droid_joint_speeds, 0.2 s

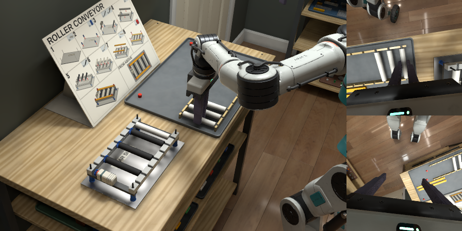R joints 116 4 -91 74 115 -98 72, 439 33 1103, 0 0 -100, 0 100 0, 128. L joints 93 97 -107 114 84 -77 49, 315 484 843, 0 0 -100, -53 85 0, 17. Torso joints 354. Base. Camera -530 1118 1732, 65 -41 -64, -51 -86 4

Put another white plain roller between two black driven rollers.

[0.00, 0.00, 0.00, 0.00, 0.00, 0.00, 0.00, 0.00, 0.04, 0.04, 0.11, 0.04, 0.05, -0.15, -0.01, 1.00, 0.000, 0.000, 0.000, 0.00]
